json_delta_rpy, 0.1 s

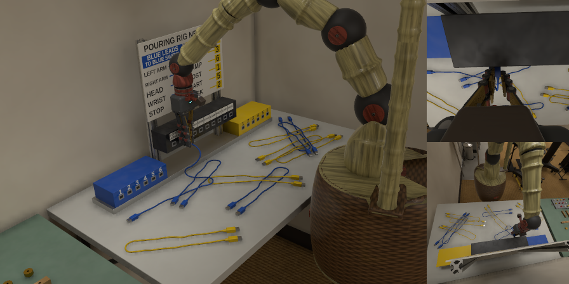R 672 -61 152, 0 0 -100, -26 -97 0, 14. Base. Camera -66 1212 864, 40 -80 -44, -90 -42 -6

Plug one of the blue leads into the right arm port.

{"arm": {"position": {"x": 1.0, "y": -0.4, "z": 0.2}, "grip": 0.06}}
